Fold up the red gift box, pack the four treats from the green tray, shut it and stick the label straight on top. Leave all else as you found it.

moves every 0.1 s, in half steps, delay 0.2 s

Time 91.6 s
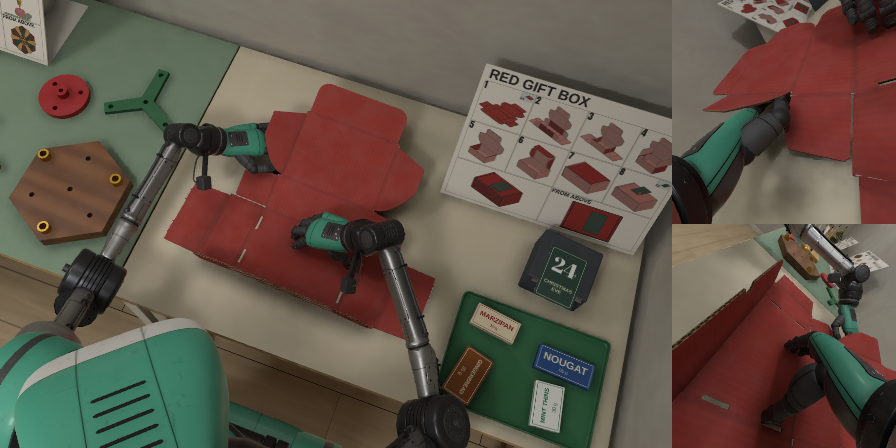C566 R502801366499600504409498541096t515486622i521606624m504606625r487607622l472604602e549771279 L468811424523597513405525481040t555407569i526356596m504346602r483355597l462377585e399773342

Rm503496501 Lt509503500
Lt514505500i501500499
Lt517507499i501500500
Rt496507501 L502506502t516507499
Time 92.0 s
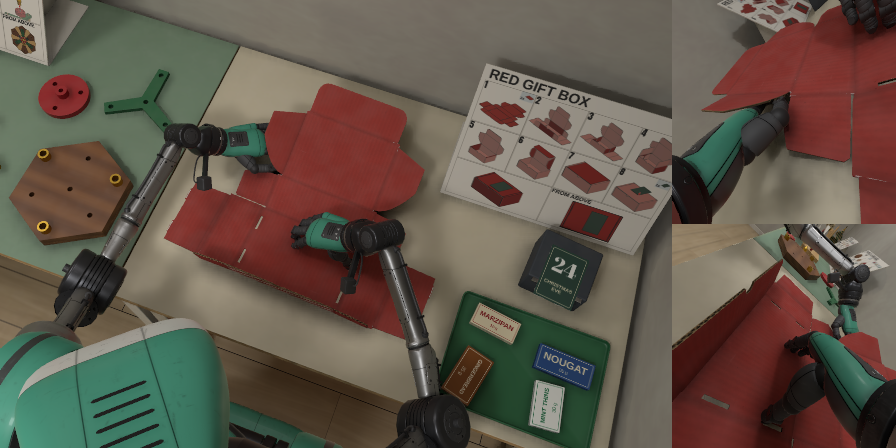C566 R502802366499600504409498541096t515487622i521606624m504606625r487607622l472604602e549771279 L469811424523597513405525480040t560407570i526357596m504346602r483355597l462377585e399773342

Rm503496502 Lt515507500
Lt512506500
Lt508504501
Rm502496503 Lt505502502
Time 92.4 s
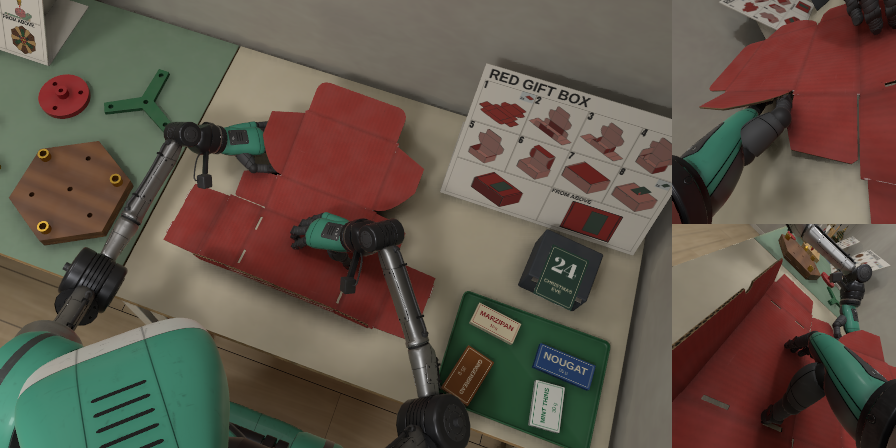C566 R502802366500600504409498541096t515487622i521606624m505607625r487607622l472604602e549771280 L469811424523597512405525479043t568410569i527357597m504346602r483355597l462377585e399773342

R501536496 Lt502501502
R503516496496500501500 Lt499499502
R503492496496504501500 Lt498499501
R501468496496512499500m501495502 Lt497498499
R497444491498520498500t500502501 Lt496499498
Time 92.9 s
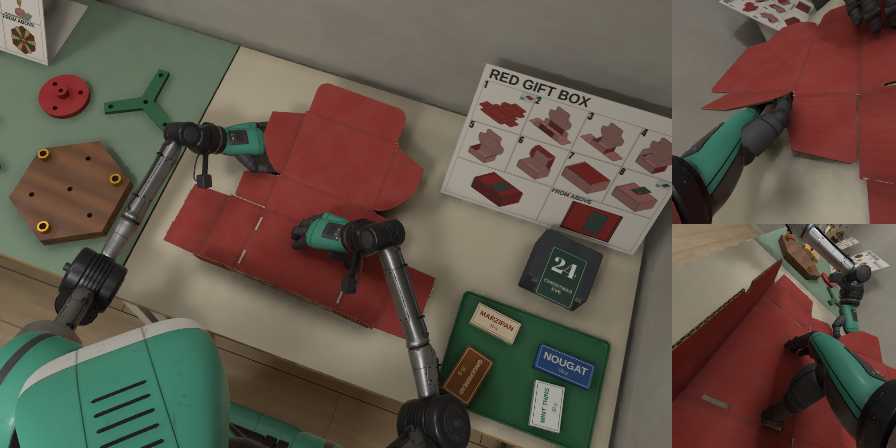C566 R502801366499600503409498542096t513489622i521606624m505608626r487607622l472604602e549771279 L469811424523597511405525480042t565409571i527357597m504346602r483355597l462377585e399773342

R495430483500528498500t503497501m498502499 Lt496499497
R496430477498534498500t504496500m498503498 Lt497501500
R496438475498536498500t503496500
R496446477498538498500m499502499
